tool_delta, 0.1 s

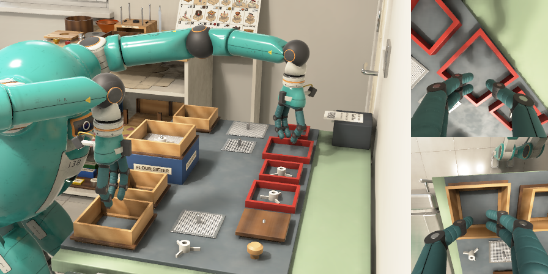R -190 597 1119, 0 100 0, 25 0 97, 22, tips 0 -20 145, 12 19 147, -12 19 146. L 243 623 1543, -1 100 0, 51 0 -86, 21, tips 0 20 146, 12 -19 147, -12 -19 146. Base. Camera 688, 0 38 93, 100 -1 0

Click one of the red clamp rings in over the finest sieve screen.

R500500500500500500501t500500500i500500500m500500500 L502501501500501500501t500500500i500500500m500501500
